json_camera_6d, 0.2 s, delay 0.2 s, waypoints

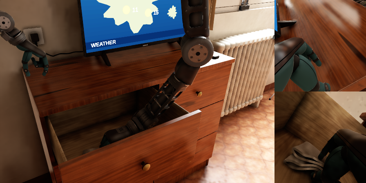R -124 256 871, -48 86 19, -74 -28 -61, 20, tips 16 23 125, 16 71 126, 6 44 71, -10 40 63. L -418 -77 904, -15 91 38, -84 8 -53, 28, tips 15 -17 125, 15 -77 126, 6 -43 74, -10 -40 66. Base. Camera 1278, 0 -88 -48
{"right": {"position": [-0.124, 0.256, 0.871], "rotation": [0.465, 0.433, -0.772, -0.744, -0.282, -0.606], "gripper": 0.020, "thumb": [0.016, 0.023, 0.125], "index": [0.016, 0.071, 0.126], "middle": [0.006, 0.044, 0.071], "ring": [-0.010, 0.040, 0.063]}, "left": {"position": [-0.418, -0.077, 0.904], "rotation": [0.515, 0.400, -0.758, -0.844, 0.084, -0.529], "gripper": 0.028, "thumb": [0.015, -0.017, 0.125], "index": [0.015, -0.077, 0.126], "middle": [0.006, -0.043, 0.074], "ring": [-0.010, -0.040, 0.066]}, "base": [0.000, 0.000, 0.000]}

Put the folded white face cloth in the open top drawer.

{"right": {"position": [-0.121, 0.252, 0.870], "rotation": [0.465, 0.434, -0.772, -0.743, -0.282, -0.607], "gripper": 0.029, "thumb": [0.015, 0.016, 0.125], "index": [0.015, 0.077, 0.125], "middle": [0.006, 0.043, 0.074], "ring": [-0.010, 0.041, 0.067]}, "left": {"position": [-0.418, -0.077, 0.904], "rotation": [0.515, 0.402, -0.757, -0.843, 0.078, -0.532], "gripper": 0.029, "thumb": [0.015, -0.017, 0.125], "index": [0.015, -0.077, 0.126], "middle": [0.006, -0.043, 0.075], "ring": [-0.010, -0.040, 0.066]}, "base": [0.000, 0.000, 0.000]}
